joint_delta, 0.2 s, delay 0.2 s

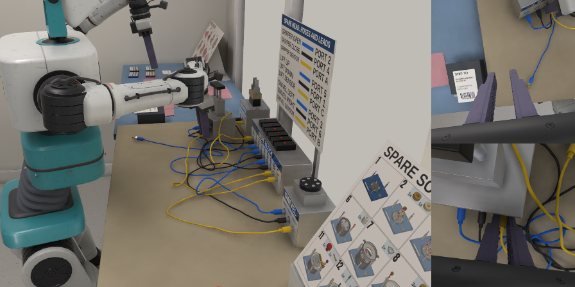R joints 86 -13 -94 55 81 -75 68, 518 148 888, 17 12 -98, 4 -99 -11, 12. L joints 91 72 -59 113 99 -109 29, 404 349 1100, 19 -5 -98, -24 -97 0, 23. Torso joints 366. Base. Camera -2 -1102 1497, 37 82 -43, 91 -41 1

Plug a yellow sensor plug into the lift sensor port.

R498491497472489510488488 L499498499496498501497500 B500500500
